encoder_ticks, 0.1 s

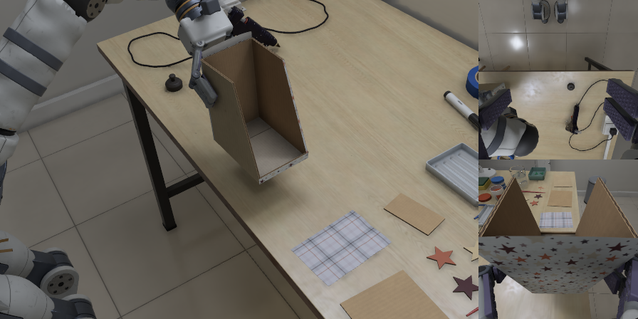R joints 153 -8 31 71 -65 -99 -48, 497 -214 190, 4 -83 -56, -100 -4 0, 104. L joints 170 15 80 72 -39 -111 63, 339 59 380, 0 0 -100, 0 100 0, 120. Torso joints 371. Camera 131 -944 760, 32 67 -67, 86 -51 -10
3789,1953,2399,2856,1308,926,1505,104,3977,2214,2962,2868,1606,788,2760,120,371

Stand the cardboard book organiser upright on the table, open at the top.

3781,1952,2396,2864,1308,935,1519,90,3976,2214,2962,2868,1606,788,2760,120,371
